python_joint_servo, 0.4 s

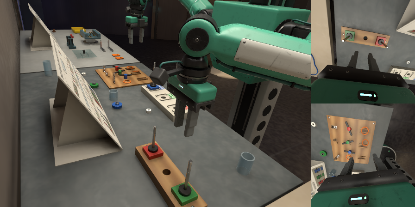R joints -1 116 1 127 -69 74 -72, 403 -420 186, 0 0 -100, -96 -28 0, 60. L joints 93 54 -85 96 -87 97 -138, 611 327 168, 0 -1 -100, 0 -100 1, 31. Torso joints 580. Base. Camera 888 659 453, -45 -76 -48, -88 47 7
right.servo_j([-0.022, 2.020, 0.021, 2.219, -1.207, 1.297, -1.250])
right.gripper.move(0.060)
left.servo_j([1.624, 0.936, -1.477, 1.667, -1.520, 1.698, -2.406])
left.gripper.move(0.031)
torso.move(0.580)
base.move(0.000, 0.000, 0.000)

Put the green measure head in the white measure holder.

left.servo_j([1.604, 0.979, -1.474, 1.530, -1.558, 1.690, -2.585])
